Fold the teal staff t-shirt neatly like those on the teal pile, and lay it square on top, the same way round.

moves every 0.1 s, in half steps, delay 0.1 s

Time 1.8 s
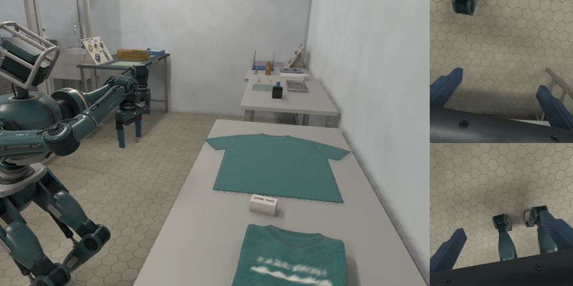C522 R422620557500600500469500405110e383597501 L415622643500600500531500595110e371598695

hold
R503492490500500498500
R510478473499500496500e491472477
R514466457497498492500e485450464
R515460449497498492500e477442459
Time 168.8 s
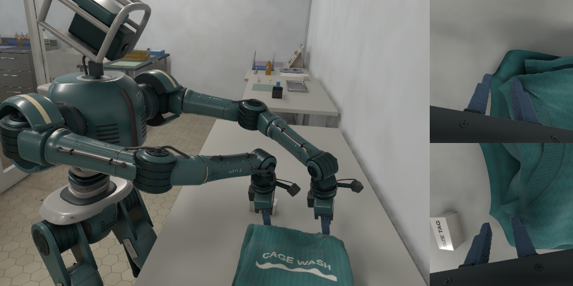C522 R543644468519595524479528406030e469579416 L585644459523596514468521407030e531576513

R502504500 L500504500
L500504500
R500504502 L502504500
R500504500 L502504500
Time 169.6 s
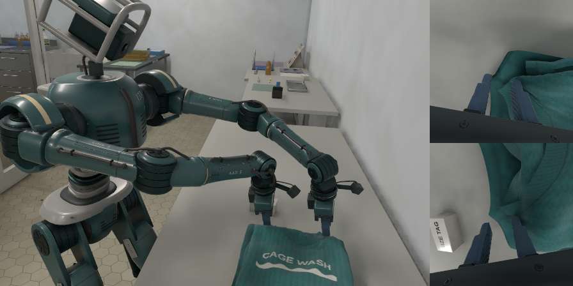C522 R543645468519595524479528406030e469580417 L585645459523596514468521408030e531577513

R500502500 L500504500
R502504500 L500504500
R502504502
R500504502 L502504500
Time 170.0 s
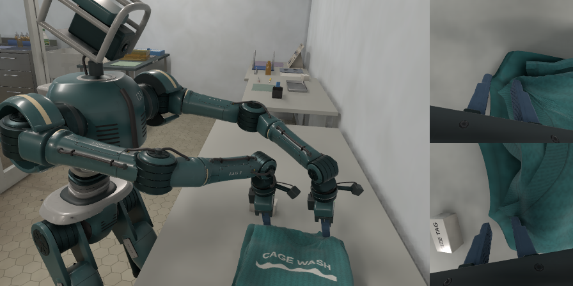C522 R544646468519595524479528406030e469580417 L585646459523596514468521408030e531577512

L500504500
R500502500 L500504500
R502504502 L502504500
R502504502 L502504500
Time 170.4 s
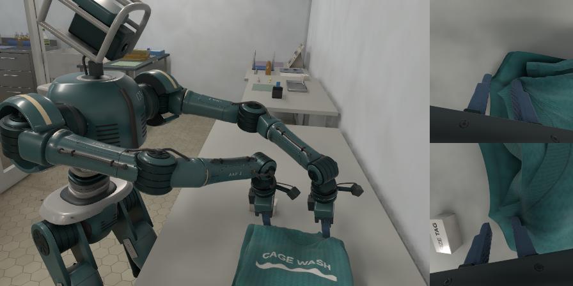C522 R544646468519595524479528406030e469581417 L585646459523596514468521408030e531577512

L500504500
R500504500
hold
R502504500
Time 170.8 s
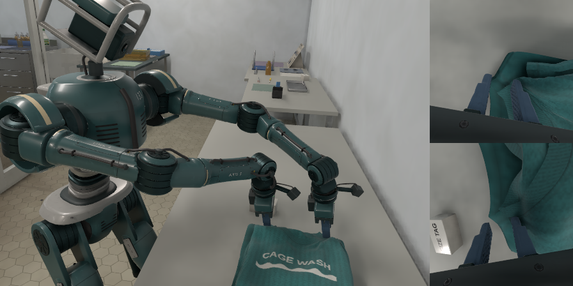C522 R544647469520595524479528406030e469581418 L585647459523596514468521407030e531578512

hold
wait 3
L502504502
R500502500
hold
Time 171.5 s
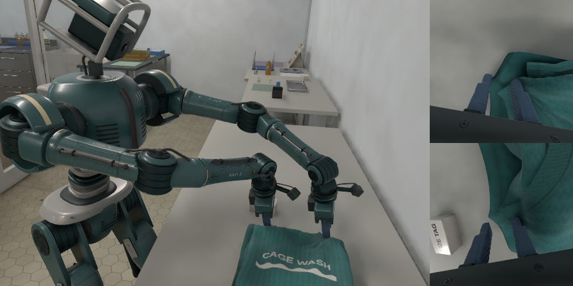C522 R544647469519595524479528406030e470581418 L585647459524596514468521407030e531578512

R500504502
R499502504 L504504503
R499502506502500500500 L503504504
R499502508 L503502506
R497502510502500500500 L505502507
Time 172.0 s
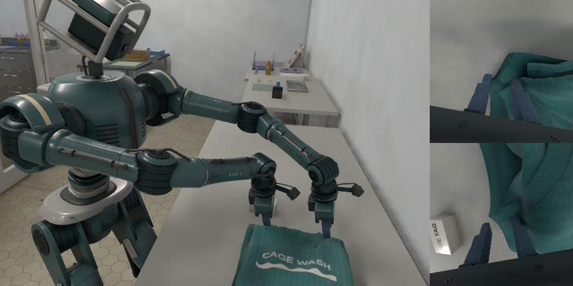C522 R544647469520595524479528406030e470581418 L585647459523596513468521408030e531578512

R497502510504500499500 L507502507
R497502510 L507502507
R497502510 L505502507
R496502512504500501500 L505502507
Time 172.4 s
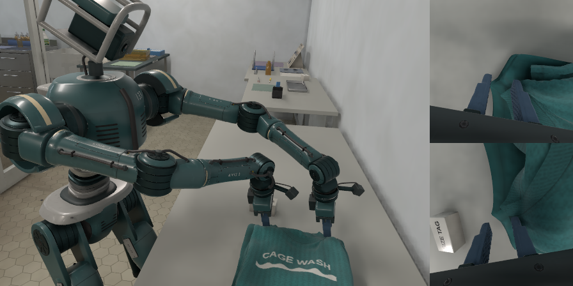C522 R543647471520594526479530407030e469581418 L587647460523596514468521408030e531578513

R497502510 L507502507
R497502508 L507502507
R497502510502500500500 L505500505
R496502512504500501500 L505502507
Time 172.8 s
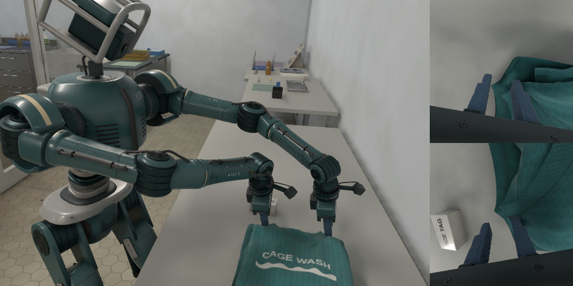C522 R542647473520594527479531407030e469582417 L588647462523596514468521408030e531578513

R497502510 L505502507
R497502508504500499500
R497502508 L503502504
R497502506 L503502504
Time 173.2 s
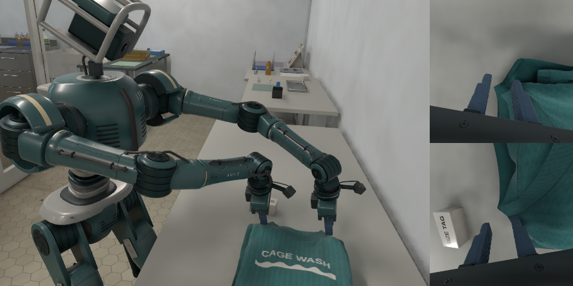C522 R542647474521593529479533408030e469582417 L588647463523596514468521407030e531578514

R497502506 L503502504
R499502506502500500500 L504502503
hold
R500502502
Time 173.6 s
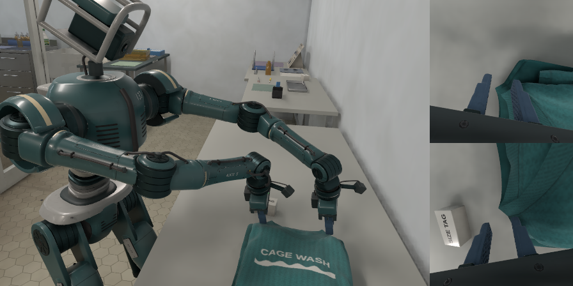C522 R541646475521593530479534408030e469582417 L589647463523596514468521407030e531578514

hold
R500502500
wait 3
R500494500 L500494500
R500484500 L500484500
R500476500 L500476500
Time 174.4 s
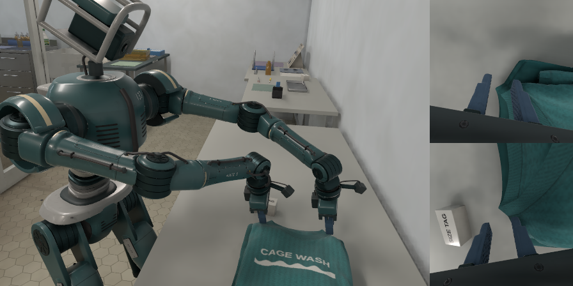C522 R541646476521593530479534408030e469582416 L589646463523596514468521408030e532577514

R500470498 L500472500500500500504
R500468498 L500470498
R501468496498500502506 L499466496498500500506
R497466490496500501500 L495464489498500502500
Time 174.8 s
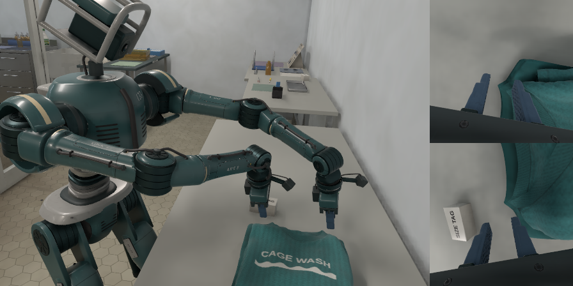C522 R541640475521593530479534408030e469579415 L589641463523596514468521408034e532575515

R492462485494500501513 L494464483496500503510
R487460474490500503500 L491462473494500503500
R486460466488500502515 L490460466494500503515
R483460459485500504500 L485458458491500505500
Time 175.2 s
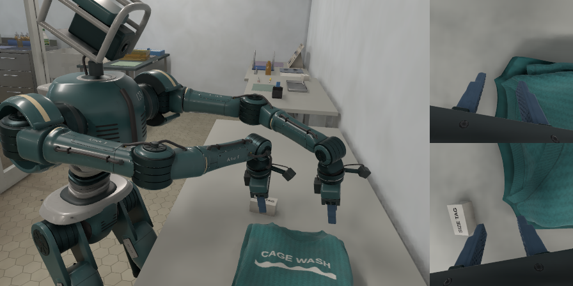C522 R539631471519595524479528406051e469572411 L587632459522597510468517407051e532571513

R480458453483502506519 L482458451489500505519
R478458451481500506500e493452479 L483458447489500505500
R478458449479500503519 L483458445489500507519
R478460449481500506500 L481458445489500507500
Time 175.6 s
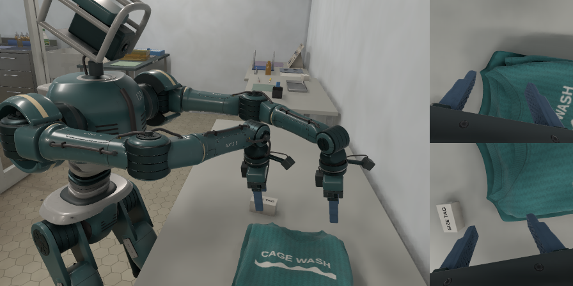C522 R535623462517598514478517404074e468566407 L584624450519598504467510406074e531568509

R478462451481502506516 L483460447489500505516
R479462457483500504500 L484462452489502505500
R481462459483500504509 L486464456489502505509
R486464466487500504500 L489464464492500503500
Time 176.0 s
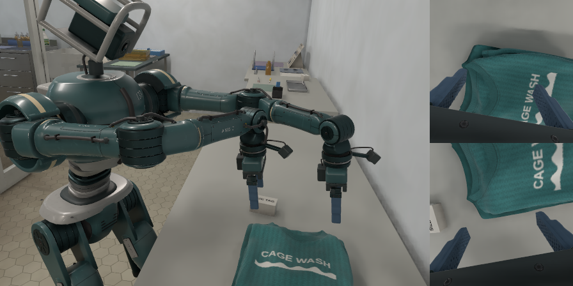C522 R531615452514599500477503403099e466558403 L580615438514599496467501406099e529565502

R489466472490500503504 L492466471494500501504
R490468481492500503500 L493468477496500501500
R492470487494500501500e494474501 L494470483498500502500
R497476492 L497474492498500502500e494482487
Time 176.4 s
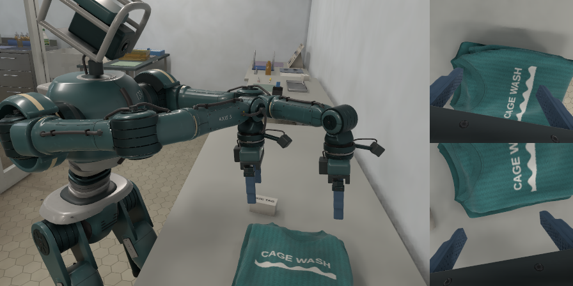C522 R528606445511599491477494403109e464551402 L578607431512599491467495406110e526561495

R499480496498502502500 L499480496
R500488498 L500486498
R500498500500500500500
R500500500
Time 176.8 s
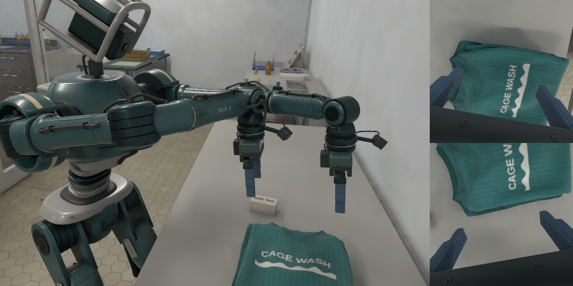C522 R527603445511599490476493403109e464549402 L578603430512599490467494406110e525559494

hold
hold
B494500500
B483500500
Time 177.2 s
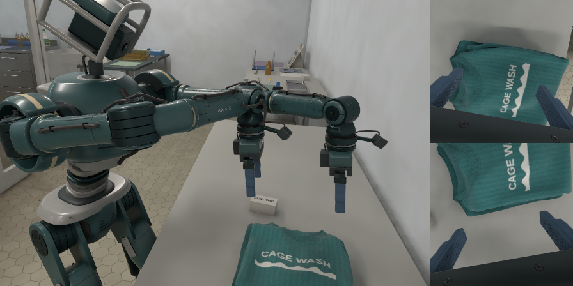C522 R527603445511599490477493403109e463549402 L578604430511599490467494406110e524559495

B471500500
B460500500
B450500500
B443500500
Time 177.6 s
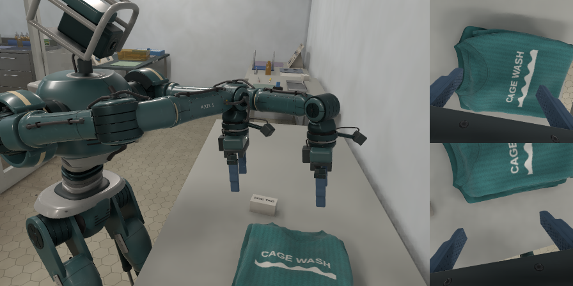C522 R516603452511599490477493403109e454549408 L566603438511599490467494406110e516559500

B438500501
B435500501
B435500500
B437500500
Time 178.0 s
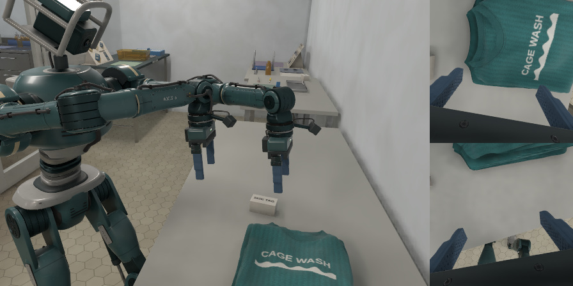C522 R490603469511599490477493403109e426549426 L540603454512599490467494406110e488559518

B440500500
B446500500
B453500500
B463500500
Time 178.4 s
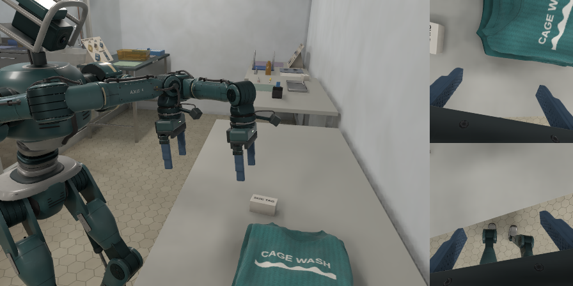C522 R472603480511599490477493403109e410549436 L522603466512599490467494406110e472559528

B475500500
R504502499 B487500500
hold
hold
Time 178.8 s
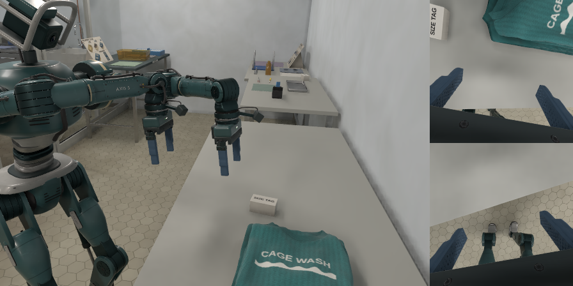C522 R464603485511599490477493403109e400549443 L514603471512599490467494406110e461559535

hold
hold
hold
hold
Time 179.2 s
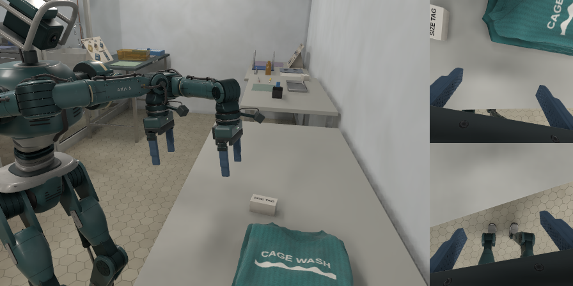C522 R464603485511599490477493403109e401549442 L515603471512599490467494406110e462559535

hold
hold
hold
hold
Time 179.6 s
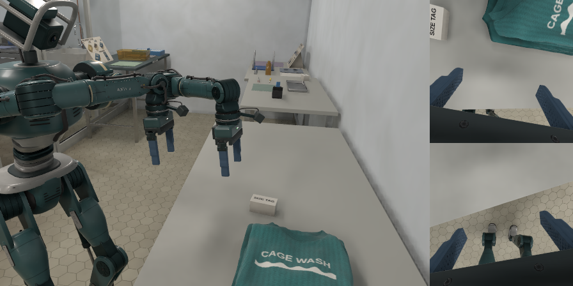C522 R464603485511599490477493403109e400549442 L514603471512599490467494406110e462559535

hold
hold
hold
hold
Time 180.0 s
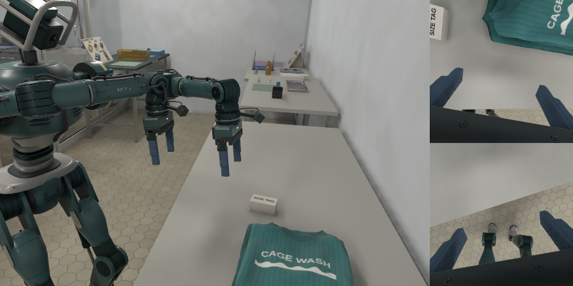C522 R464603485511599490477493403109e400549442 L514603471512599490467494406110e462559535

done
